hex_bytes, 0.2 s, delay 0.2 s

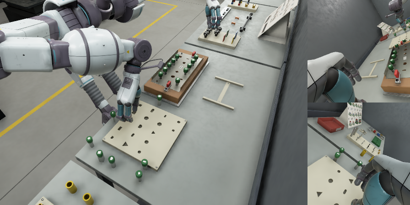R -93 605 539, -1 100 1, -42 1 -91, 35, tips 21 31 153, 33 86 155, 9 86 154. L 356 539 1198, 7 91 -41, -15 41 90, 50, tips 21 -23 154, 30 -93 154, 6 -93 154. Base. Camera 1567, 0 71 70, 100 0 0

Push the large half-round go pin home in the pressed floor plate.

868A6F8578127FE983B5580080080080080080080080080080080080080080080095B800800800800800800800800800800800800
